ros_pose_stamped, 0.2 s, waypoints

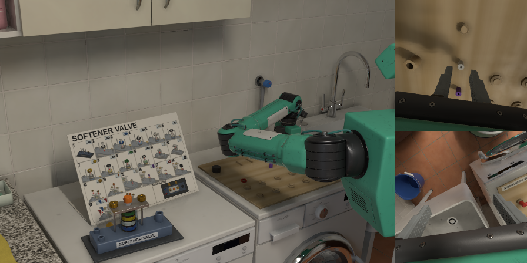R 461 -334 216, 0 0 -100, 0 100 0, 110. L 660 80 65, 0 0 -100, -97 -22 0, 30. Base. Camera -1030 911 869, 90 -25 -37, -26 -97 2
right_pose: {position: {x: 0.4606, y: -0.3340, z: 0.2157}, orientation: {x: 0.000, y: -1.000, z: -0.001, w: 0.001}}
right_gripper: {position: 0.1100}
left_pose: {position: {x: 0.6597, y: 0.0798, z: 0.0648}, orientation: {x: 0.782, y: -0.623, z: 0.002, w: 0.001}}
left_gripper: {position: 0.0305}
base: {forward: 0.0000, left: 0.0000, turn_left: 0.000}

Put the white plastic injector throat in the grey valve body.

right_pose: {position: {x: 0.4604, y: -0.3338, z: 0.2158}, orientation: {x: 0.000, y: -1.000, z: 0.000, w: 0.001}}
left_pose: {position: {x: 0.6589, y: 0.0802, z: 0.0579}, orientation: {x: 0.782, y: -0.623, z: 0.003, w: 0.001}}
base: {forward: -0.0001, left: 0.0002, turn_left: 0.000}
